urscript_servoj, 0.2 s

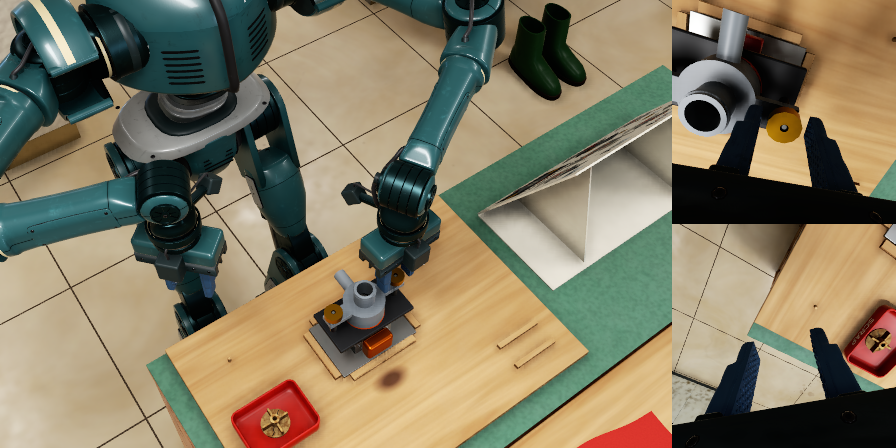R joints 86 55 -77 120 -87 100 112, 386 -213 183, 0 0 -100, 74 68 0, 44. L joints 98 17 -103 78 -81 81 -116, 515 54 133, 0 0 -100, -6 100 0, 37. Torso joints 454. Base. Camera 959 -367 1103, -48 34 -81, 57 82 0
servoj([1.5063, 0.9642, -1.3466, 2.0965, -1.5156, 1.7379, 1.9617]) # right
rq_move(152) # right
servoj([1.7030, 0.2953, -1.7946, 1.3696, -1.4075, 1.4200, -2.0329]) # left
rq_move(169) # left
set_torso([0.454])
set_base([0.000, 0.000, 0.0000])

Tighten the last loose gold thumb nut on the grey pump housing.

servoj([1.5037, 0.9655, -1.3479, 2.0976, -1.5183, 1.7353, 1.9611]) # right
servoj([1.7273, 0.2886, -1.8355, 1.3686, -1.3747, 1.3918, -1.5673]) # left
set_torso([0.455])
